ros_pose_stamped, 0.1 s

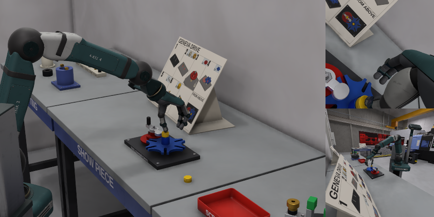R 436 -399 97, 2 -2 -100, 67 -74 3, 37, tips 15 22 124, 24 74 125, 6 74 125. Base. Camera -1175 -790 762, 91 24 -34, 25 -97 -1
pose: {position: {x: 0.4364, y: -0.3985, z: 0.0965}, orientation: {x: 0.933, y: 0.358, z: 0.004, w: 0.015}}
gripper: {position: 0.0371}
thumb: {thumb_x: 0.0154, thumb_y: 0.0217, thumb_z: 0.1243}
index: {index_x: 0.0237, index_y: 0.0737, index_z: 0.1254}
middle: {middle_x: 0.0062, middle_y: 0.0738, middle_z: 0.1252}
base: {forward: 0.0000, left: 0.0000, turn_left: 0.000}

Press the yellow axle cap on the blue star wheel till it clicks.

pose: {position: {x: 0.4114, y: -0.4087, z: 0.1045}, orientation: {x: 0.943, y: 0.334, z: 0.004, w: 0.015}}
gripper: {position: 0.0417}
thumb: {thumb_x: 0.0157, thumb_y: 0.0185, thumb_z: 0.1249}
index: {index_x: 0.0237, index_y: 0.0746, index_z: 0.1253}
middle: {middle_x: 0.0062, middle_y: 0.0747, middle_z: 0.1252}
base: {forward: 0.0002, left: 0.0000, turn_left: 0.000}
